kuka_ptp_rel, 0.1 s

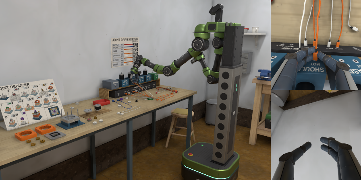R joints 23 3 138 -46 -80 -97, 491 -495 1093, 69 -41 -59, 34 91 -23, 23, tips 0 -20 145, 12 20 146, -12 20 146. L joints 4 43 67 -39 -96 -106, 718 339 949, 8 0 -100, 7 100 0, 6, tips 0 11 144, 12 -10 146, -12 -13 146. Torso joints 599. Base. Camera -832 2149 1443, 63 -74 -24, -76 -65 0

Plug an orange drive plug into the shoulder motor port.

R: PTP_REL {A1 0.00, A2 0.02, A3 -0.05, A4 0.00, A5 0.01, A6 0.01}
R: GRIP(23.4)
L: PTP_REL {A1 0.00, A2 -0.01, A3 -0.28, A4 0.01, A5 0.22, A6 0.18}
L: GRIP(0.0)
